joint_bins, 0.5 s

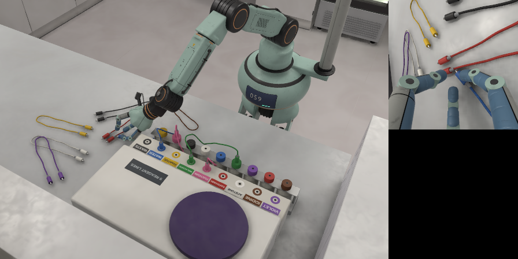R joints 16 49 80 -71 35 -72, 631 -330 40, 28 -66 -70, -28 64 -72, 25, tips 0 -20 147, 17 10 147, -18 10 147. Torso joints 298. Base. Camera 1360 392 1027, -62 -35 -70, -50 86 1

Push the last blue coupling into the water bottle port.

129 128 129 125 126 130 44 128 128 128 128 128 128 128 128 128 128 128 128 128
